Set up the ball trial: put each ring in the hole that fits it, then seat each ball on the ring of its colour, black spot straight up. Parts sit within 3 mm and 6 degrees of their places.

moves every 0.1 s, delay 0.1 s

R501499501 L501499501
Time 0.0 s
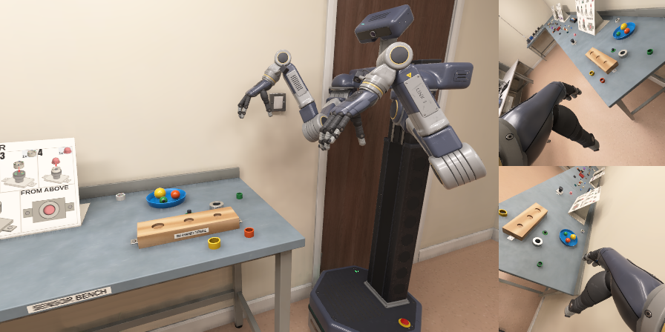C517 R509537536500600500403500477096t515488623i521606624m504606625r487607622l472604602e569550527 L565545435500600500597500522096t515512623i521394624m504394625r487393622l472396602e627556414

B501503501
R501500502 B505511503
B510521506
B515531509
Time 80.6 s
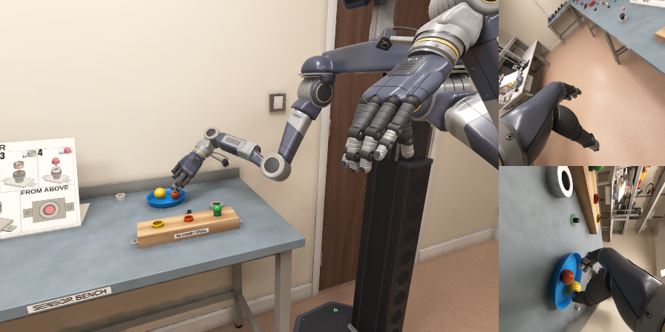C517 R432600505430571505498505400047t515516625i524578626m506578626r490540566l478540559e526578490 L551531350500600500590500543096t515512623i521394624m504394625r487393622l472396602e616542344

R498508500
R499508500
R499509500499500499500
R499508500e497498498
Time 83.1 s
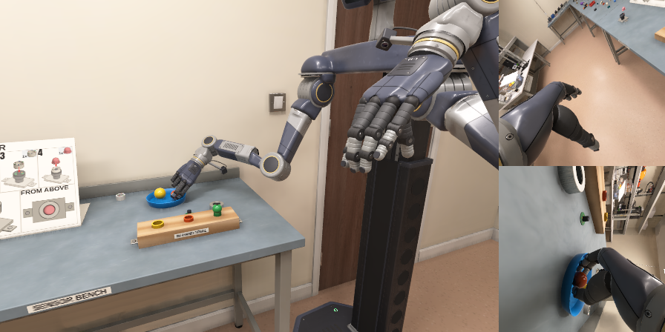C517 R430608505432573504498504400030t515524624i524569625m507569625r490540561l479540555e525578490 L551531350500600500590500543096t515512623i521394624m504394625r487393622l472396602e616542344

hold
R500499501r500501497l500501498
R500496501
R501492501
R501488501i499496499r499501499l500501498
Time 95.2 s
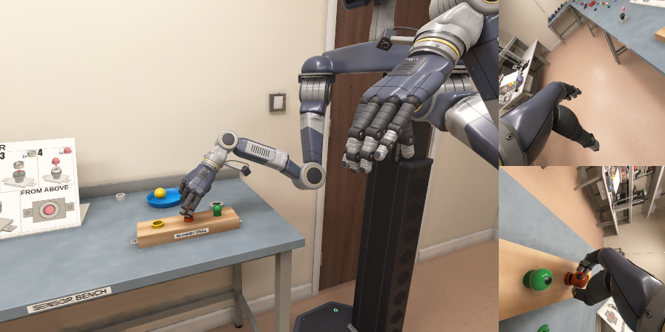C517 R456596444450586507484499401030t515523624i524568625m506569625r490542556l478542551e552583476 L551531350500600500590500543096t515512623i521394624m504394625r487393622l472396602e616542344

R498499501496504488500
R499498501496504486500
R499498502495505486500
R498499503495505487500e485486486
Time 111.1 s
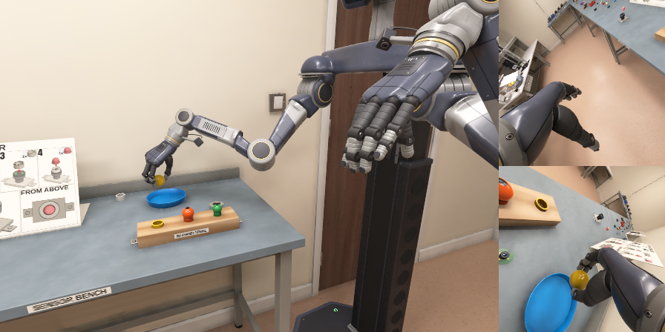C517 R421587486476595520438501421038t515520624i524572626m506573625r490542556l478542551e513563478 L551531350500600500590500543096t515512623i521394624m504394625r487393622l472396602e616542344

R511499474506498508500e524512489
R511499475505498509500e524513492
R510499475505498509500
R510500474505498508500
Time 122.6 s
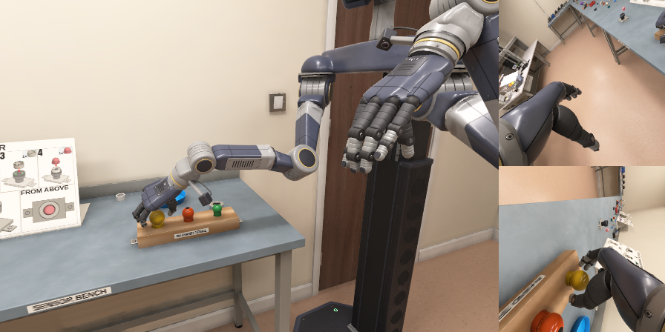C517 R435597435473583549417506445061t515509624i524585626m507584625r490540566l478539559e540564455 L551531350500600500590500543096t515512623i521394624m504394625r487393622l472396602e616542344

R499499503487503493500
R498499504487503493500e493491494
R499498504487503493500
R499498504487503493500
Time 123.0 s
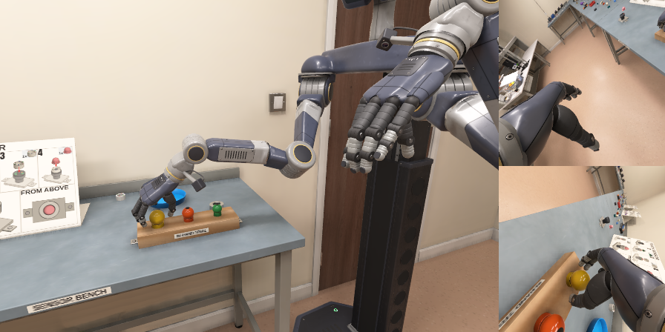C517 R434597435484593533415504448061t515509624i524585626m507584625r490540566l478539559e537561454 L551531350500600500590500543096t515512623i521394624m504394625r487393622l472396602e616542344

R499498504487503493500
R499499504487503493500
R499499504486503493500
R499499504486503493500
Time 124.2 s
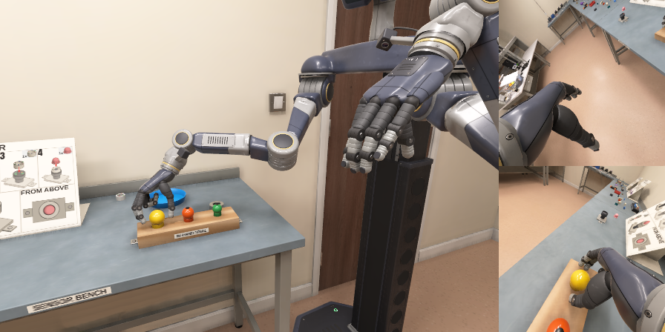C517 R434597436513594468409499459061t515509624i524585626m507584625r490540566l478539559e526554454 L551531350500600500590500543096t515512623i521394624m504394625r487393622l472396602e616542344

R500501505486503495500
R500501504486503494500
R500501504486502495500
R500501503486502495500
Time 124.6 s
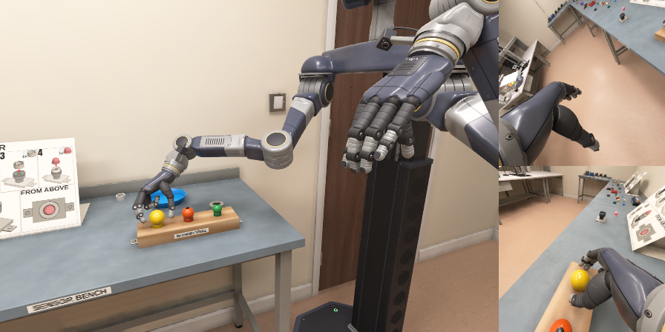C517 R434597436518584448407497463061t515509624i524585626m507584625r490540566l478539559e522554457 L551531350500600500590500543096t515512623i521394624m504394625r487393622l472396602e616542344

R500502504486502495500
R500501504486502496500
R501501503487502496500
R501501502489502497500
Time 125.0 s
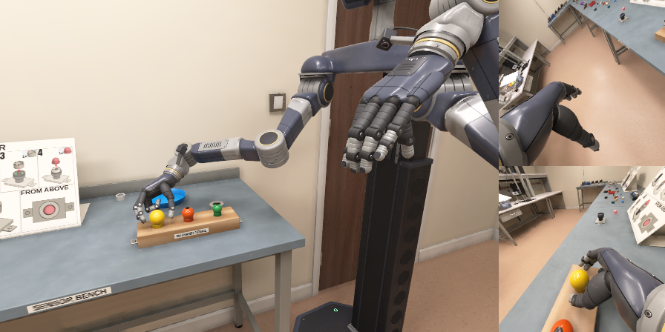C517 R434598437521569431406496466061t515509624i524585626m507584625r490540566l478539559e519554460 L551531350500600500590500543096t515512623i521394624m504394625r487393622l472396602e616542344

R500501502491501497500
R500500502493501498500
R500500502496501499500
R501500502498500499500
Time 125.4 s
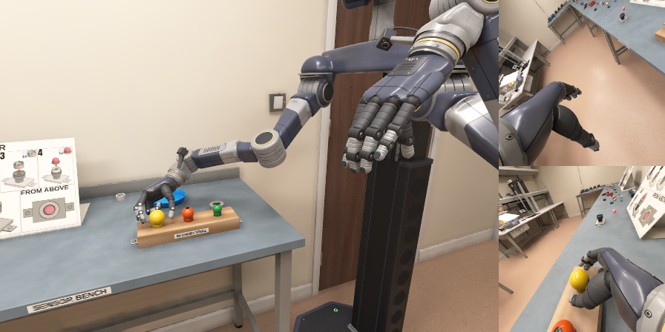C517 R434598437522560423405495469061t515509624i524585626m507584625r490540566l478539559e518554461 L551531350500600500590500543096t515512623i521394624m504394625r487393622l472396602e616542344

hold
hold
hold
Rt500505500i500495500m500495500
hold
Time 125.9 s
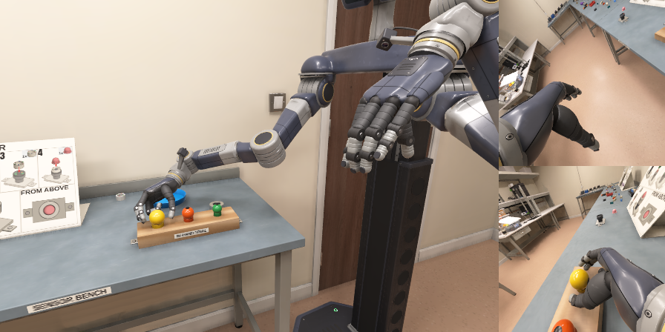C517 R434598437523558422405495469059t515510624i524584626m507583625r490540566l478539559e517554462 L551531350500600500590500543096t515512623i521394624m504394625r487393622l472396602e616542344

Rt500505500i500495500m500495500
Rt500504500i500495500m500495500
Rt500504500i500495500m500495500
Rt500504500i500495500m500495500
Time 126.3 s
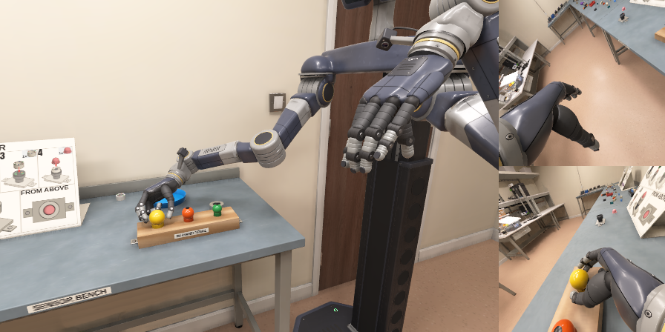C517 R434598437523558422405495469046t515516624i524577626m506576625r490540566l478539559e517554462 L551531350500600500590500543096t515512623i521394624m504394625r487393622l472396602e616542344

Rt500504500i500494500m500495500
Rt500504500i500494500m500495500
Rt499500500i500499500m500500499
Rt500504499i499498499m500498499
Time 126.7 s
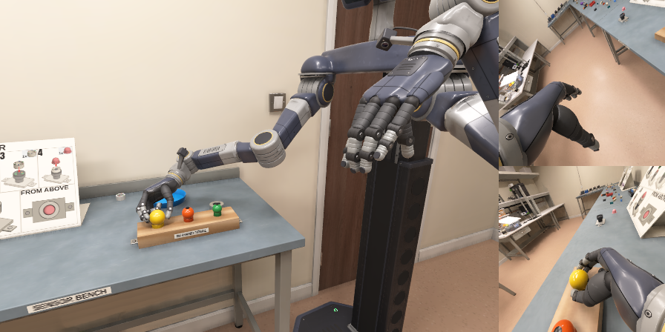C517 R434598437523558422405495469040t515518625i524573626m507573626r490540566l478539559e517554462 L551531350500600500590500543096t515512623i521394624m504394625r487393622l472396602e616542344

Rt501509499i499496499m500496499r500500498l500501498
Rt501512498i499494499m500494499r500500497l501500497
Rr500500497l501501497
Rt501511498i499493499m500493498r500500497l501501497
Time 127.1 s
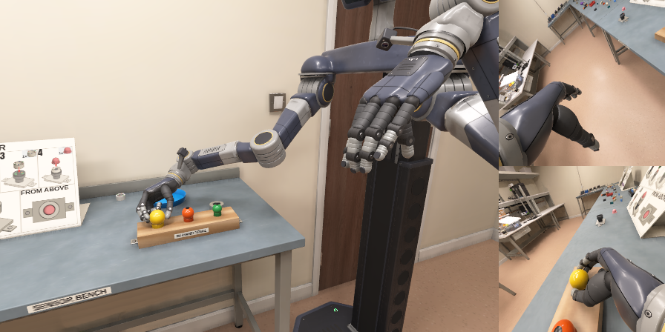C517 R434598437523558422405495469038t515520624i524573625m507573625r490540563l479540556e517554462 L551531350500600500590500543096t515512623i521394624m504394625r487393622l472396602e616542344

Rr500500497
Rr500500497l500500498
hold
Rr500501497l500500498
R501498501
R501497501
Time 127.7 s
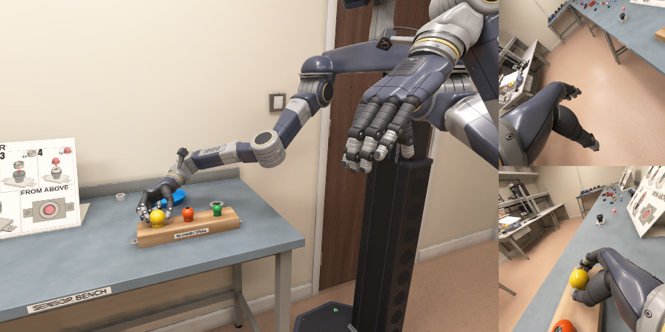C517 R434598437523558422405495469038t515520624i524572625m507573625r490540559l479540553e517554462 L551531350500600500590500543096t515512623i521394624m504394625r487393622l472396602e616542344

R501496501r500501498l500501499
R500495501502500501500e499495497
R500495500506499502500
R501496499509498503500t500512498r499501499l500501499
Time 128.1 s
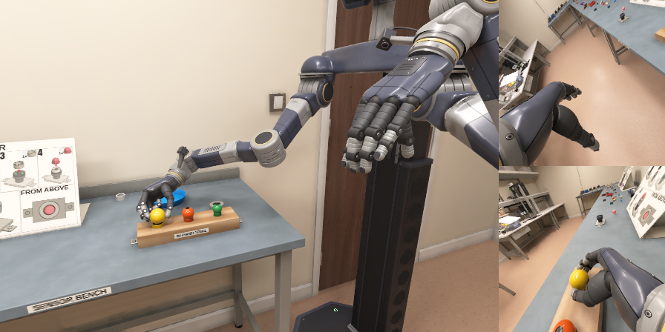C517 R434597437522560423405495469038t515519624i524572625m507572625r490542557l478541552e517553461 L551531350500600500590500543096t515512623i521394624m504394625r487393622l472396602e616542344

R501497499511498504500
R500496500512498505500
R501496500512497504500
R501497500512497504500
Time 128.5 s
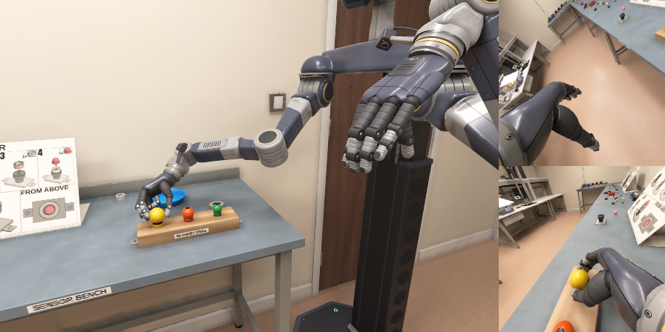C517 R434596437521573435406496465038t515519624i524572625m507572625r490542556l478542551e520553459 L551531350500600500590500543096t515512623i521394624m504394625r487393622l472396602e617542344

R501498499512498505500
R501498499512498505500
R502497498512497505500
R502497498512497505500
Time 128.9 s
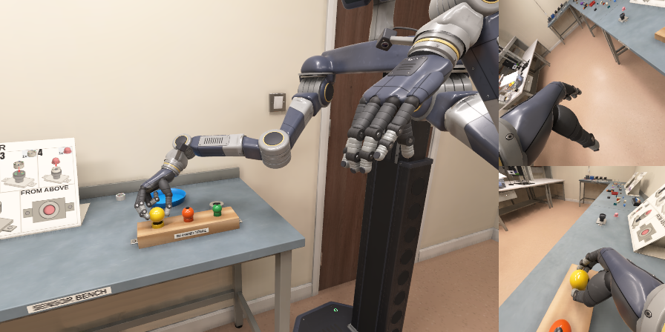C517 R434595436518586453408497460038t515519624i524572625m507572625r489542556l478542551e523554456 L551531350500600500590500543096t515512623i521394624m504394625r487393622l472396602e617542344

R501498499512498505500e506499495
R501499499512498505500
R501498499512497506500
R502498499512497506500
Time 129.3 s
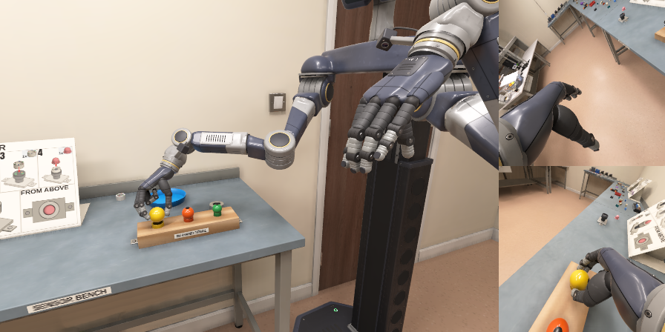C517 R434595436513595471410498456038t515519624i524572625m507572625r489542556l478542551e526554454 L551531350500600500590500543096t515512623i521394624m504394625r487393622l472396602e616542344

R502499500511498505500
R501499499511497506500t502512498m499494499r500501500
R501499499512497506500
R502500499512497506500
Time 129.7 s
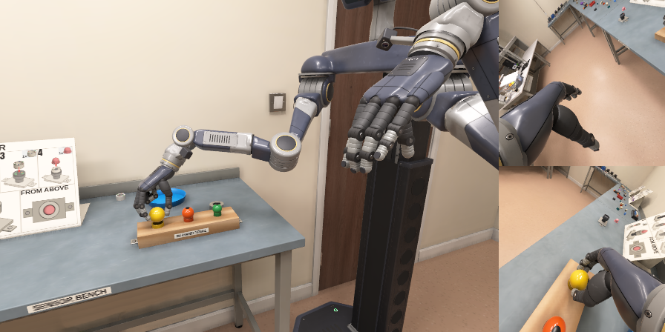C517 R434595436505599489412499452038t515519624i524572625m506572625r490543556l478542551e530556454 L551531350500600500590500543096t515512623i521394624m504394625r487393622l472396602e616542344

R502500499511497506500
R502499499511497506500e507502498
R502499499511497507500
R502499499511497507500
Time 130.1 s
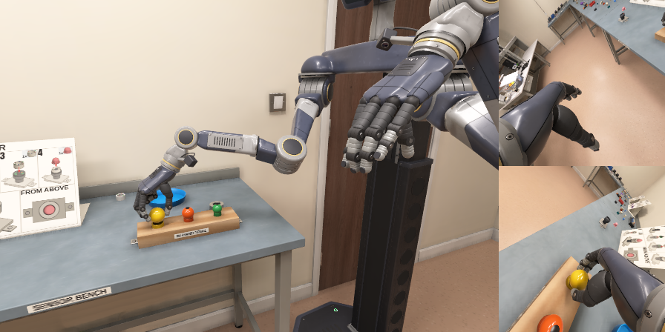C517 R434595435497600507415501448038t516519624i524572625m506572626r490543556l478542551e533558453 L551531350500600500590500543096t515512623i521394624m504394625r487393622l472396602e616542344

R502500499511497506500
R502500499511497507500
R502500500511497507500
R502499500511497507500
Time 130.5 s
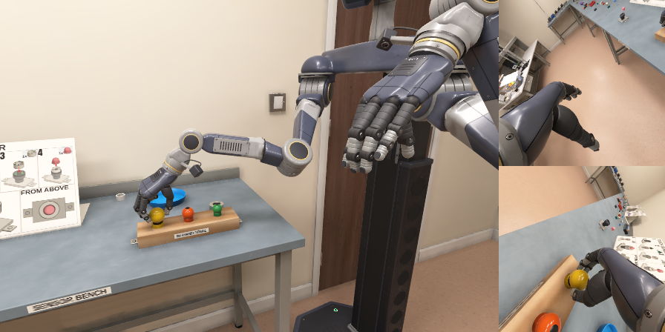C517 R434595435487597522417502445038t516519624i524572625m506572626r490543556l478542551e536560454 L551531350500600500590500543096t515512623i521394624m504394625r487393622l472396602e616542344

R502500500511497507500
R502501499511497507500t500512498i500494499
R502501499510497508500
R503502500510497508500
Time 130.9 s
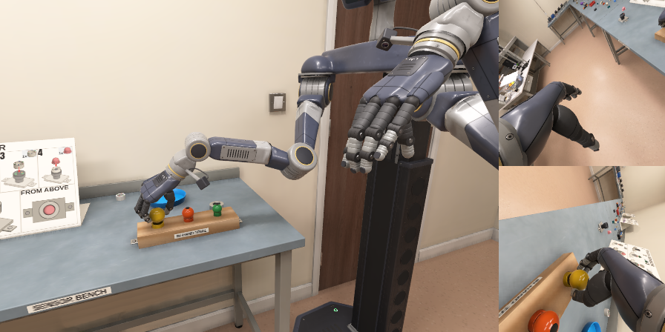C517 R435595435475589539419503441038t516519624i524572625m506572626r490543556l478542551e540564456 L551531350500600500590500543096t515512623i521394624m504394625r487393622l472396602e616542344

R502501500510497508500e507505503
R502502500510497507500
R502502500509497506500
R502502500508497506500
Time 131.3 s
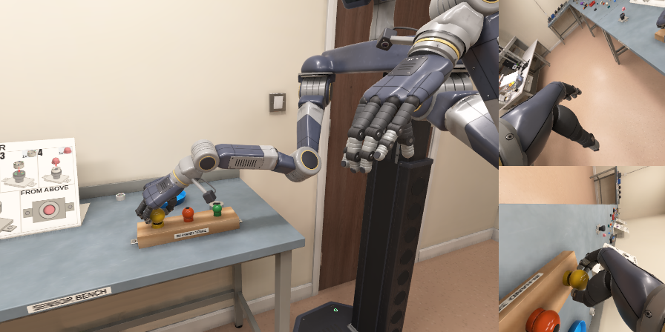C517 R435596435464578551422504438038t515519624i524572625m506572626r490543556l478542551e543567457 L551531350500600500590500543096t515512623i521394624m504394625r487393622l472396602e616542344

R501501500506498505500
R501500501504499503500
R501500501503499502500
R501500501502499501500
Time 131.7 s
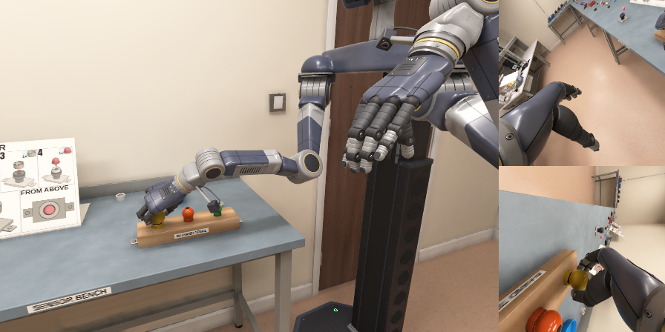C517 R435596434457571556423505436038t515519624i524572625m506572626r490543556l478542551e544569459 L551531350500600500590500543096t515512623i521394624m504394625r487393622l472396602e616542344

hold
hold
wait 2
R500500502499500501500t499512498
R500500503
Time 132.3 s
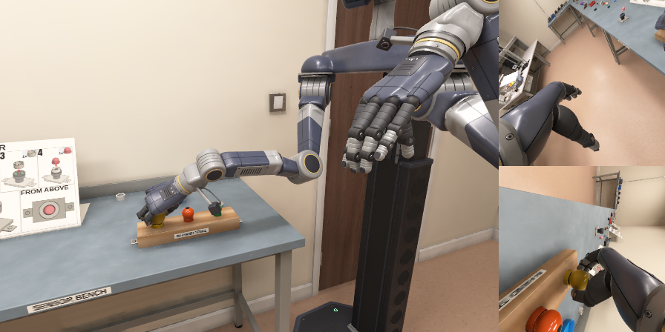C517 R435596434457570557424505436038t515519624i524572625m506572626r490543556l478542551e544569459 L551531350500600500590500543096t515512623i521394624m504394625r487393622l472396602e616542344

R500500503499500500500
R500500503
R500500503499500500500
R500500502
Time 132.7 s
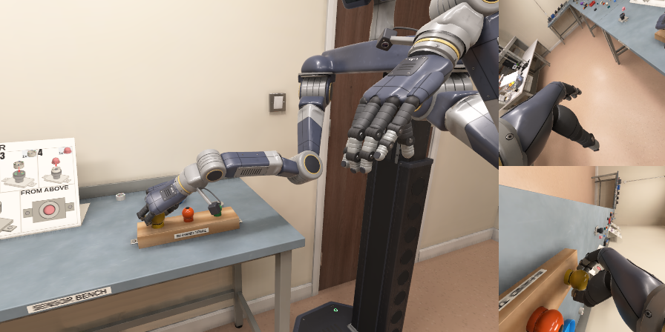C517 R435597435456570556424504436038t514519624i524572625m506572626r490543556l478542551e544570460 L551531350500600500590500543096t515512623i521394624m504394625r487393622l472396602e616542344

hold
hold
hold
R501499501499500501500
hold
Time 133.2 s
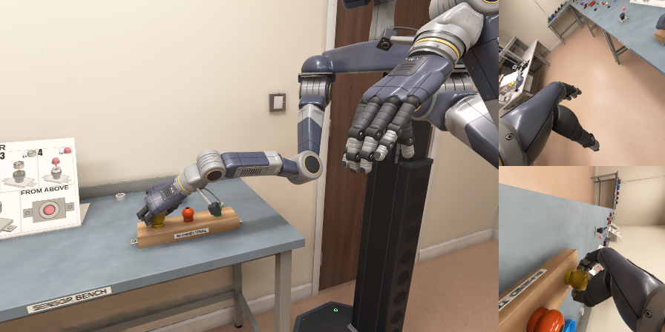C517 R435597435456570556424504435038t514519624i524572625m506572626r490543556l478542551e544570460 L551531350500600500590500543096t515512623i521394624m504394625r487393622l472396602e616542344

R501500501499500501500
R501500501499500501500
hold
hold
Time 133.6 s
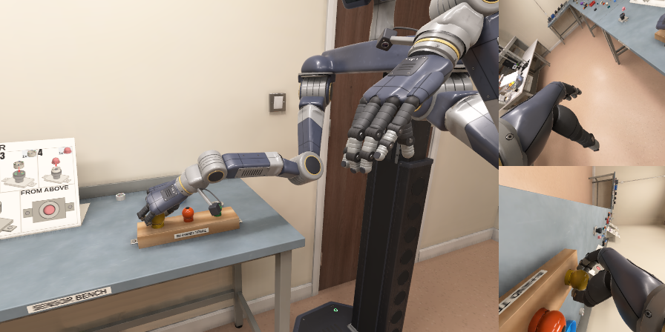C517 R435597435455571555424502435038t514519624i524572625m506572626r490543556l478542551e545571460 L551531350500600500590500543096t515512623i521394624m504394625r487393622l472396602e616542344

Rt501512498i499494499
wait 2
Rt501506499i500497499m500497499
Rt499500500i501500500m500499500
Rt500499500i500502500m500502500
Rt500498500i500503500m500503500
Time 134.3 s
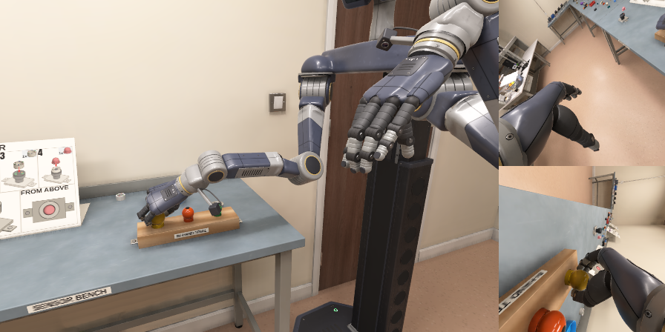C517 R435597435455570555424502435040t514518624i525573625m506573626r490543556l478542551e545571460 L551531350500600500590500543096t515512623i521394624m504394625r487393622l472396602e616542344

Rt500497500i500504500m500504500
Rt500493500i500508500m500508500r500499502l500499501
Rt500491500i499511500m500511500r501497504l501497503
Ri499508500r500499505l500499504
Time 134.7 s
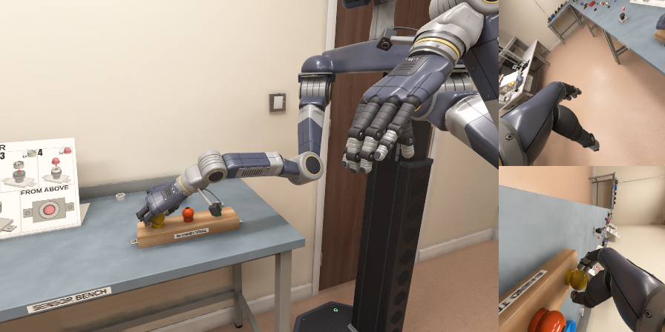C517 R435597435455570555424502435052t514513624i524580626m506580626r490542557l478541551e545570460 L551531350500600500590500543096t515512623i521394624m504394625r487393622l472396602e616542344

Rr500499503l501499503
Rr500500502l500501504
Rr500500502
Rr500500502
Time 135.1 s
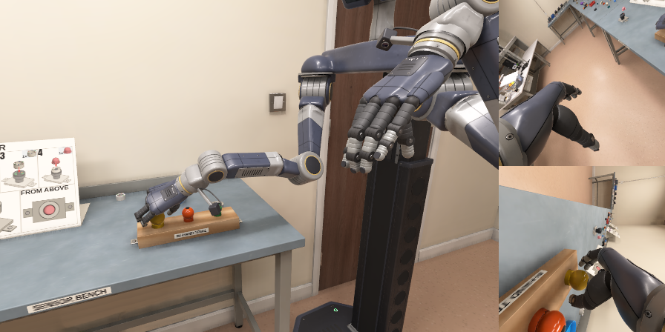C517 R435597435455571555424502435063t514507624i524586626m506586626r490541561l478540556e545570460 L551531350500600500590500543096t515512623i521394624m504394625r487393622l472396602e616542344

Rr500500502l500500501
Rr500500502
Rr500500502
Rr500500502l501499501
hold
R501499501499500500500t501492500i500509500m500508500r500499501
R501497501t501484500i500517500m500517500l500499501
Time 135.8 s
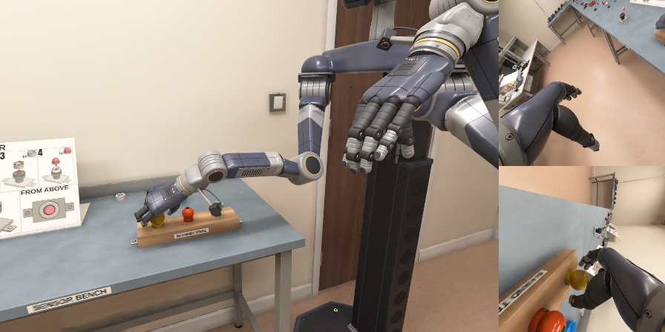C517 R435597435455571555424502435064t514507624i524586626m506586626r490541565l479540559e545570460 L551531350500600500590500543096t515512623i521394624m504394625r487393622l472396602e616542344

R502493500499500499500t500482499i500518499m500518500
R504489498499500498500t500489498m500511499
R505485496499501497500
R505481495499500496500
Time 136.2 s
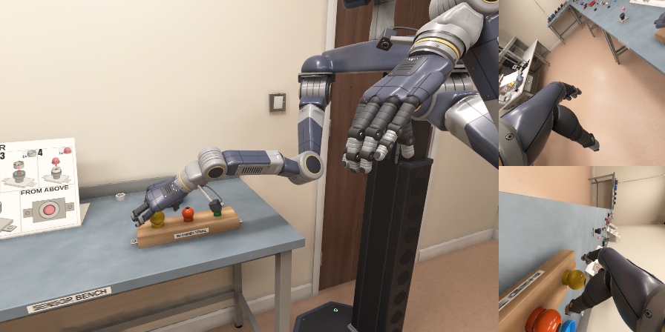C517 R436594434457572554424502436096t515489623i524604625m506605626r490540566l478539560e545569458 L551531350500600500590500543096t515512623i521394624m504394625r487393622l472396602e616542344

R506478495497500496500
R506476497496501495500
R505475503494501494500e498486486
R505476509491502494500
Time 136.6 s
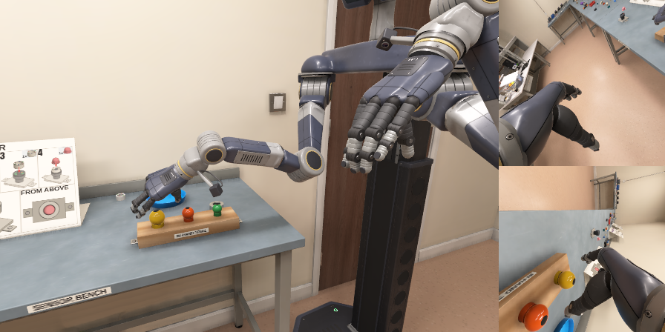C517 R438586431461577551423504436096t515488623i524604625m506606625r490540566l478539560e544565455 L551531350500600500590500543096t515512623i521394624m504394625r487393622l472396602e616542344

R505477514489503493500
R503477518488503493500
R502480521487503493500
R502485524487504493500
